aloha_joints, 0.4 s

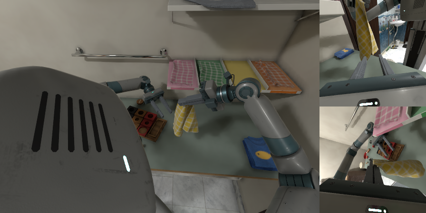R joints 66 21 -48 109 98 -73 57, 516 103 385, -16 83 -53, 30 -47 -83, 2. L joints 61 52 -73 79 149 -82 -98, 558 215 206, -32 -90 -28, -94 34 0, 47. Torso joints 721. Base. Camera 83 -110 834, 56 44 -71, 59 -80 -3
[1.062, 0.914, -1.269, 1.377, 2.596, -1.433, -1.705, 0.36, 1.151, 0.361, -0.835, 1.906, 1.719, -1.283, 0.992, 0.02, 0.721, 0.000, 0.000, 0.000]

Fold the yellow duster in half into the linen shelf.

[1.052, 0.879, -1.298, 1.440, 2.581, -1.366, -1.697, 0.34, 1.152, 0.360, -0.835, 1.907, 1.719, -1.282, 0.992, 0.02, 0.720, 0.000, 0.000, 0.001]
